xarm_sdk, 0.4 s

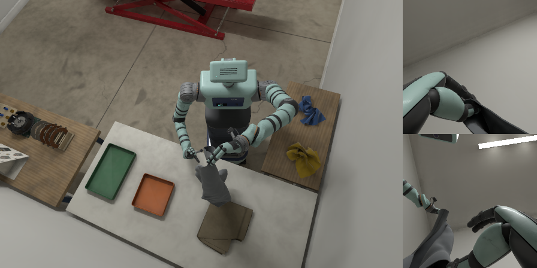R 433 -184 314, 67 52 52, -41 -32 85, 64, tips 13 1 105, 17 77 106, 3 78 105. L 579 -62 802, 63 -73 -26, -16 20 -97, 0, tips 13 -37 104, 18 -42 105, 3 -36 104. Base. Camera 770 -8 1580, -35 -11 -93, -5 99 -10
right.set_servo_cartesian([432.7, -184.4, 313.9, 58.4, -0.1, 128.1])
right.set_gripper_position(671)
right.move_thumb(12.8, 1.2, 104.8)
right.move_index(17.4, 77.2, 105.6)
right.move_middle(3.3, 77.7, 105.4)
left.set_servo_cartesian([579.0, -62.0, 802.2, -105.0, 0.4, -139.5])
left.set_gripper_position(0)
left.move_thumb(13.4, -37.2, 103.8)
left.move_index(17.7, -42.1, 105.2)
left.move_middle(3.4, -35.9, 103.8)
base.move(0.0, 0.0, 0.0)

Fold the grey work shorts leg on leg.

right.set_servo_cartesian([432.6, -184.5, 313.9, 58.4, -0.1, 128.1])
right.set_gripper_position(673)
right.move_thumb(12.8, 1.1, 104.8)
right.move_index(17.4, 77.3, 105.6)
right.move_middle(3.3, 77.9, 105.4)
left.set_servo_cartesian([578.5, -62.0, 802.7, -105.0, 0.4, -139.4])
left.move_thumb(17.9, -68.4, 84.3)
left.move_index(15.4, -20.4, 92.3)
left.move_middle(5.2, -26.6, 98.0)
base.move(-0.1, 0.1, 0.0)
